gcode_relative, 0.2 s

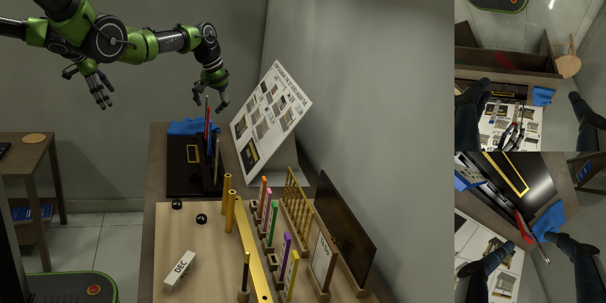R 555 249 953, -6 39 -92, -81 52 28, 60, tips 0 -34 146, 12 30 147, -12 56 147. L 232 296 959, 48 0 -88, 0 100 -1, 126, tips 0 72 146, 12 -71 147, -12 -71 147. Base. Camera 414 -915 1423, 16 86 -48, 99 -14 7

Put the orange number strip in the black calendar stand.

T1 G91 G1 X5.8 Y-28.5 Z31.7 A-0.2 B0.3 C0.0 S69.4
T1 M100 (middle) 0.0 -3.9 0.3
T2 G91 G1 X0.0 Y0.0 Z0.0 A0.0 B0.0 C0.0 S125.4
